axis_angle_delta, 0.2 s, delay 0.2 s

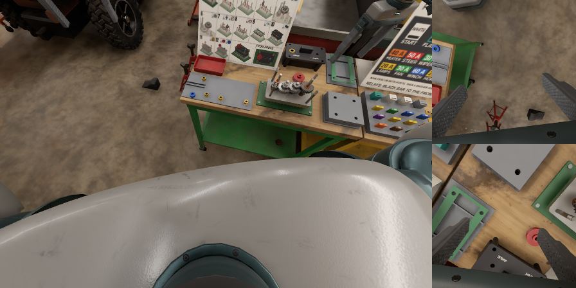R 541 -621 145, 0 1 -100, -8 100 1, 116. L 657 267 294, 0 0 -100, 0 100 0, 128. Head -10 69. Camera 110 -11 554, 35 -6 -93, -17 -98 0

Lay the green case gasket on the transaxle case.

right position: 3.1 -6.4 -1.6; rotation: -0.03 0.00 -1.00 18.1
left position: 0.0 0.0 0.0; rotation: -0.93 -0.37 -0.07 0.1
